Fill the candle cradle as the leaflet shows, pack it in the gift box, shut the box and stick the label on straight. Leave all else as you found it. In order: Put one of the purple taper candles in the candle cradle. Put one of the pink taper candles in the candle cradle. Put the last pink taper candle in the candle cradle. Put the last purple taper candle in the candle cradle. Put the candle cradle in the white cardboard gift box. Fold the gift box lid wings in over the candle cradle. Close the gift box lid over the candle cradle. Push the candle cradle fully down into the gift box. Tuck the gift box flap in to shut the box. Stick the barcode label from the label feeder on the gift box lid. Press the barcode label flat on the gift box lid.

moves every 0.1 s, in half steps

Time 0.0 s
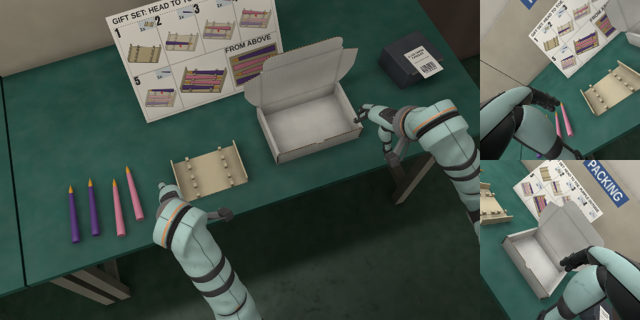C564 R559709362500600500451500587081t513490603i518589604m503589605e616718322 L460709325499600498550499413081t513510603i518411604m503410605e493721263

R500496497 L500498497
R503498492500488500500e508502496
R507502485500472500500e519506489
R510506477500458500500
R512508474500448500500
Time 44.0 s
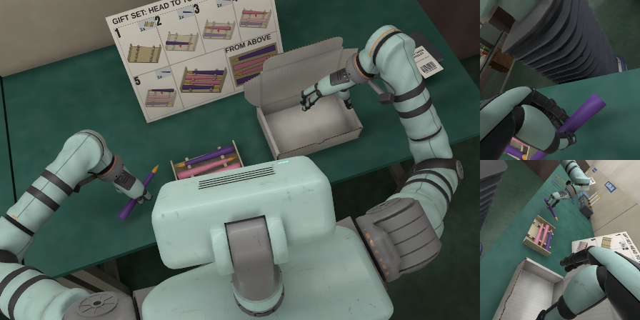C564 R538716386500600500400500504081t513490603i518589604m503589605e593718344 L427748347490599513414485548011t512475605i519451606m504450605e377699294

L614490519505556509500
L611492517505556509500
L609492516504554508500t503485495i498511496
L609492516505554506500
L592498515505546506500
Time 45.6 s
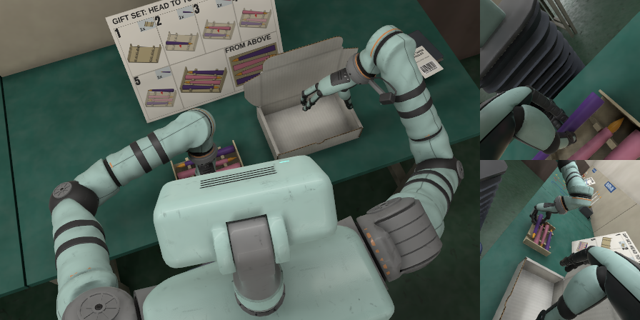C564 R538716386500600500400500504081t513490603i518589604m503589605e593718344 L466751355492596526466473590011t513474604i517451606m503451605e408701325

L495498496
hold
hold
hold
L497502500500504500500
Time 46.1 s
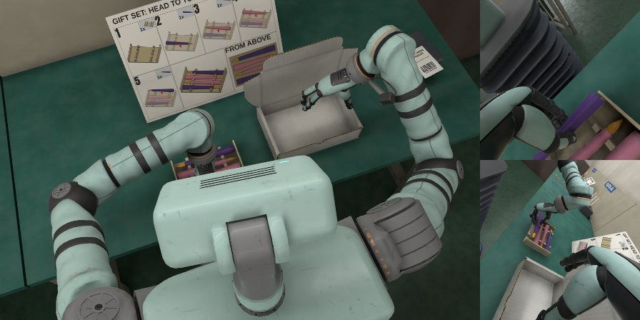C564 R538716386500600500400500504081t513490603i518589604m503589605e593718344 L465751355492596526467473590011t513474604i517451606m503451605e407701324

L496508502498508499500t501486496
L496516499
L497520498500502500500
L497518498
L497514498
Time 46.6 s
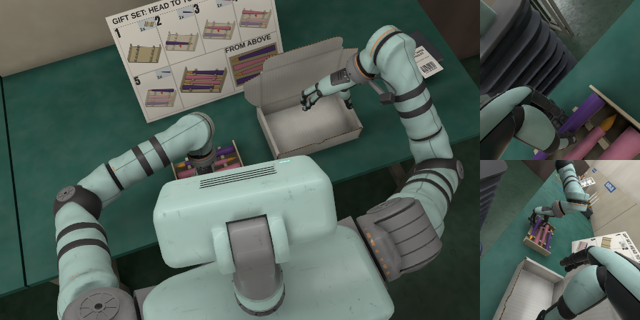C564 R538716386500600500400500504081t513490603i518589604m503589605e593718344 L465757355494597525470474592011t513475605i517451606m503451605e408704323

L498508496
L500504497
hold
hold
hold
Rt500505501i500495501m500494500 Lt501492498i500506498m500502499
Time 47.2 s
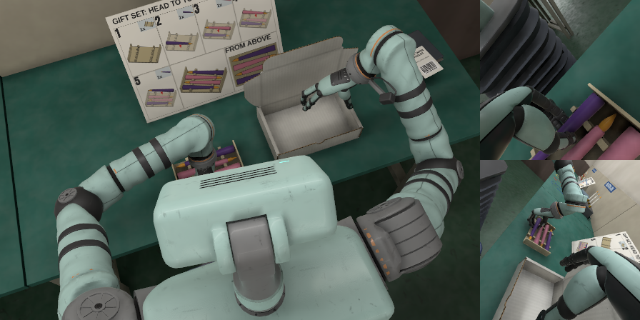C564 R538716386500600500400500504081t513490603i518589604m503589605e593718344 L465758355494597525470474592011t513475605i517451606m503451605e409705323

Rt500511501i500489501m500489500 Lt500501500i500501500m500501500
Rt500511501i500488501m500488500 Li500499500m500499500
Rt500512500i500488500m500488500 Lt500501500i500498500m500498500
Rt500511500i500489500m500488500 Lt500502500i500498500m500497500
Rt500512500i500489500m500488500 Lt500503500i500497500m500497500
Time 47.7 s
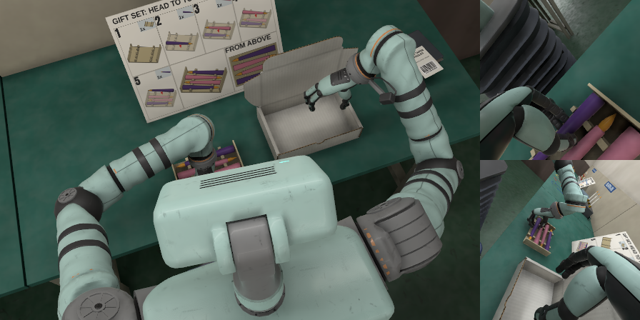C564 R538716386500600500400500504052t513507605i518571606m503571605e593718344 L465758355494597525470474592017t513477605i518449606m503448605e409705323

Rt500513500i500489500m500488500 Lt500504500i500496500m500496500
Rt500511500i500488500m500488500 Lt500502500
Rt500510500i500487500m500488500 Lt500502500
Rt500510500i500494500m500495500 Lt500502500
Rt500503500i500494500m500495500
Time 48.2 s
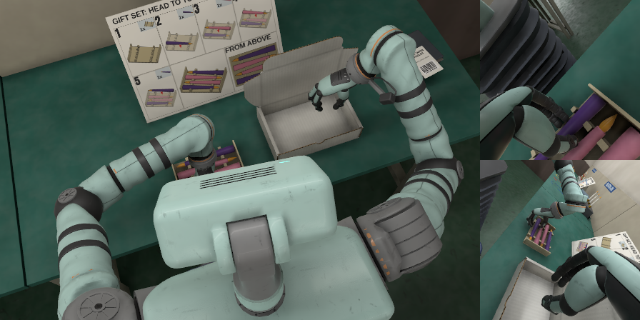C564 R538716386500600500400500504021t513522605i518555606m504556605e593718344 L465758355494597525470474592022t513479604i518445606m503445605e409705323

Rt500504500m500496500
Rt500503499i500496499m500498499 Lt500502500
Rt501514496i500490497m500495498
R486502495501498498500t500502500i500499500m500499500 L498492496t500502500
R467514490501494496500t501508498i500496499m500497500 L500480493
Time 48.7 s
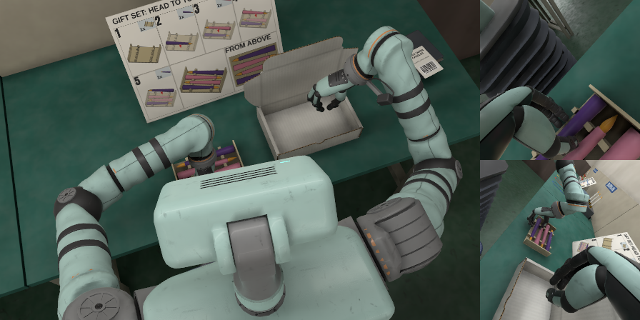C564 R536717386500600500400500502008t513530603i518548605m504552605e593719345 L465757355493597525470474592023t512481604i518445606m503445605e408705323

R449522488500490493500t499495502i500505501m500501501 L498464493500494500500t500499500i500498499m500499500
R439524488502488491500e455516519 L492452497500482500500t500497500
R436526488502488491500e448518518 L486454499500468500500e477480497
R433528489502488491500t500498500e447516517 L482468501500452500500i500499500
R434530487503488490500e446516514 L479482501500444500500i500501500
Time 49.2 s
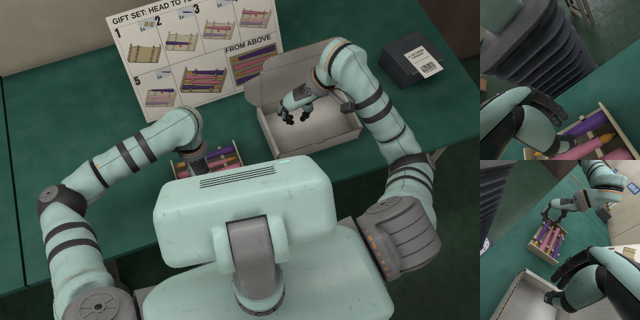C564 R520725383510600501401510491013t512526604i518552605m504552605e582722349 L462747355486596523444473579022t513478604i518443605m503444605e403699322

R437532487502488491500e445518509 L476486502500442500500i500501500
R437532487502488491500e444518507 L476488502500442500500
R438530485503488492500e444516505 L479488501500442500500
R437530487503488492500e442514503 L479490501499442502500
R434532487502488491500e445506509 L479490501502442501500
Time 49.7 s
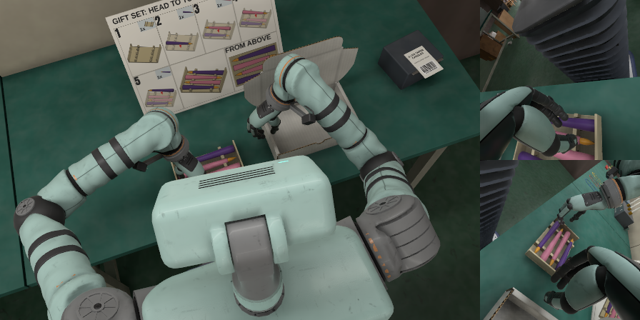C564 R503735380518598505404519480014t513526604i518552605m504552605e567727350 L456745355475596511411473537021t513478604i518444605m503444605e394698316

R433530489502488491500e449502511 L479490501502444501500
R436530488502488491500 L478490503500444500500
R442530490503488492500 L476490505500442500500
R450528489502490494500 L478492503502442501500
R465526490501494496500 L482496501502448501500
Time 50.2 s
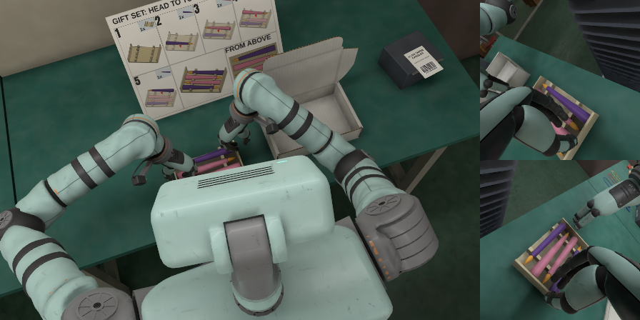C564 R487744378526596508408527470014t513526604i518552605m504552605e552727352 L450743356472596497405472484021t513478604i518444605m503444605e386696310

R479524494501496498500e470516480 L486502502500458500500
R492520497 L492508501500474500500
R501512498 L498512499500490500500
R504504498 L501510498
hold
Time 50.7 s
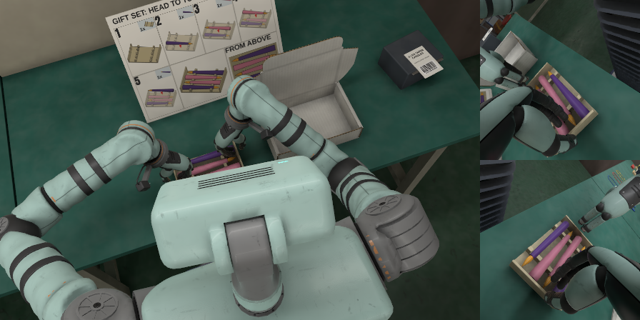C564 R485748377526596509409527469014t513526604i518552605m504552605e549730348 L448746356473596492409472469021t513478604i518444605m503444605e384697307

R501498498
hold
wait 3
R503496500 L504498498
hold
L503496500
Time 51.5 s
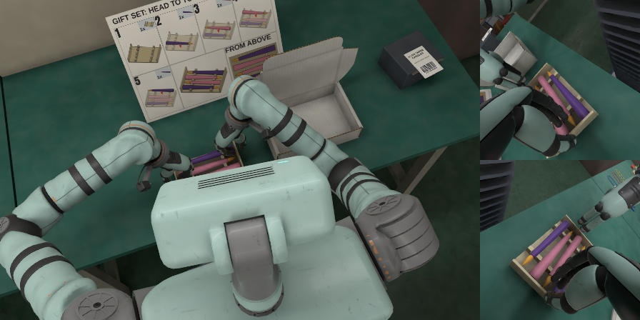C564 R485749377526596509409527469014t513526604i518552605m504552605e549730348 L448746356473596492409472469021t513478604i518444605m503444605e384697307

hold
hold
R502510497 L502512497t500498500i500502500m500503500
R502522497 L502526497502498501500i500501500m500501500
R504526498 L502530497t501494499i500504499m500502499
R504524498 L501528498t500497500i500503500m500502500
